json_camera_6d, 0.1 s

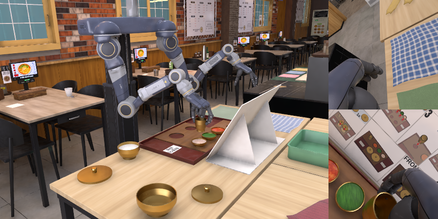R 173 53 1319, 3 96 29, 88 11 -46, 45, tips 15 14 124, 24 73 126, 6 76 125, -10 42 56, -22 41 51. L 495 -154 1739, 4 96 28, -94 -6 34, 96, tips 15 12 123, 21 -106 124, 4 -106 125, -13 -107 122, -28 -104 102. Base. Camera 547, -4 -96 -28
{"right": {"position": [0.173, 0.053, 1.319], "rotation": [0.471, -0.267, 0.841, 0.881, 0.108, -0.460], "gripper": 0.045, "thumb": [0.015, 0.014, 0.124], "index": [0.024, 0.073, 0.126], "middle": [0.006, 0.076, 0.125], "ring": [-0.010, 0.042, 0.056], "little": [-0.022, 0.041, 0.051]}, "left": {"position": [0.495, -0.154, 1.739], "rotation": [-0.348, 0.276, -0.896, -0.937, -0.064, 0.344], "gripper": 0.096, "thumb": [0.015, 0.012, 0.123], "index": [0.021, -0.106, 0.124], "middle": [0.004, -0.106, 0.125], "ring": [-0.013, -0.107, 0.122], "little": [-0.028, -0.104, 0.102]}, "base": [0.000, 0.000, 0.000]}

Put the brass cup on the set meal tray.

{"right": {"position": [0.204, 0.042, 1.350], "rotation": [0.432, -0.277, 0.858, 0.901, 0.092, -0.424], "gripper": 0.030, "thumb": [0.016, 0.033, 0.122], "index": [0.023, 0.065, 0.124], "middle": [0.006, 0.066, 0.123], "ring": [-0.011, 0.042, 0.056], "little": [-0.021, 0.041, 0.051]}, "left": {"position": [0.495, -0.154, 1.739], "rotation": [-0.348, 0.276, -0.896, -0.937, -0.065, 0.344], "gripper": 0.096, "thumb": [0.015, 0.012, 0.123], "index": [0.021, -0.106, 0.124], "middle": [0.004, -0.106, 0.125], "ring": [-0.013, -0.107, 0.122], "little": [-0.028, -0.104, 0.102]}, "base": [0.000, 0.000, 0.000]}
